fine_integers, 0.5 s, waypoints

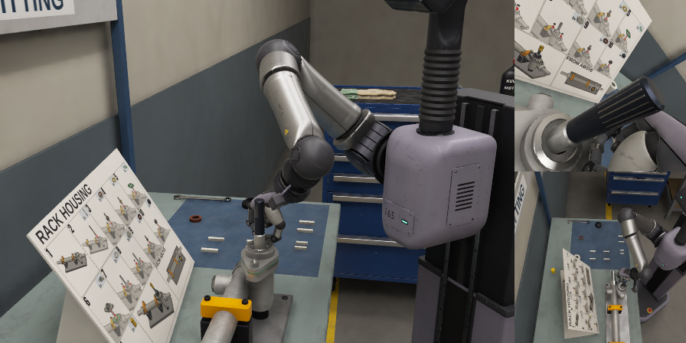R 384 -55 138, 0 0 -100, 33 -94 0, 0, tips 14 29 89, 16 46 92, 6 38 54, -9 36 47. Base. Camera 782 759 572, -41 -86 -31, -90 43 -1
38394,-5456,13815,30933,5327,-12,0,1443,2928,8935,1561,4564,9170,593,3802,5358,-892,3574,4739,0,0,0

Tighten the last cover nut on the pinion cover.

38344,-5376,13676,30927,5424,-35,1541,1443,2028,9135,1374,5977,9197,521,3672,6209,-838,3424,5537,-13,14,2
